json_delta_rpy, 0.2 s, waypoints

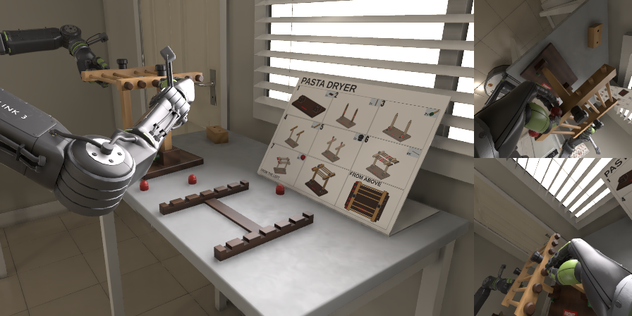R 549 10 253, -11 99 -1, 99 11 -1, 0, tips 15 46 123, 23 51 126, 5 49 124, -10 43 56, -22 42 51. L 515 335 254, 10 -100 -1, -17 -2 99, 13, tips 14 -32 124, 23 -61 125, 6 -60 125, -10 -43 56, -22 -41 51. Base. Camera 121 -915 401, 55 77 -33, 81 -58 0

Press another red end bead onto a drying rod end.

{"right": {"position": {"x": 0.0, "y": -0.1, "z": 0.1}, "thumb": {"thumb_x": 2.4, "thumb_y": 15.2, "thumb_z": -6.8}, "index": {"index_x": -1.9, "index_y": -10.2, "index_z": -4.3}, "middle": {"middle_x": 0.5, "middle_y": -7.0, "middle_z": -4.0}, "ring": {"ring_x": -0.1, "ring_y": -0.3, "ring_z": -0.2}, "little": {"little_x": 0.4, "little_y": 0.0, "little_z": 0.2}}, "left": {"position": {"x": 0.3, "y": -1.4, "z": 0.4}, "grip": 0.00, "thumb": {"thumb_x": 1.4, "thumb_y": -16.9, "thumb_z": -5.3}, "index": {"index_x": -1.5, "index_y": 8.6, "index_z": -2.9}, "middle": {"middle_x": 0.6, "middle_y": 8.8, "middle_z": -3.3}, "ring": {"ring_x": -0.2, "ring_y": 0.6, "ring_z": -0.3}, "little": {"little_x": 0.5, "little_y": 0.2, "little_z": 0.2}}, "base": {"forward": 0.0, "left": 0.1, "turn_left": 0.0}}
